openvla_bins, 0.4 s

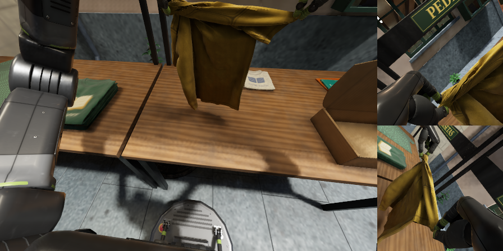R 253 -255 279, -7 34 94, -73 -66 19, 0, tips 14 41 125, 17 53 126, 6 45 63, -11 43 56, -22 42 51. L -53 -311 327, 17 33 93, -42 88 -23, 0, tips 16 -37 124, 16 -53 126, 6 -45 63, -10 -43 56, -22 -42 51. Base. Camera 1293, -1 -61 -79

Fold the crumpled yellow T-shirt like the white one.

126 132 125 128 128 128 0 128 128 128 128 128 128 128 128 128 128 128 128 128 128 128 127 132 124 129 128 128 0 128 128 128 128 128 128 128 128 128 128 128 128 128 128 128 128 128 128
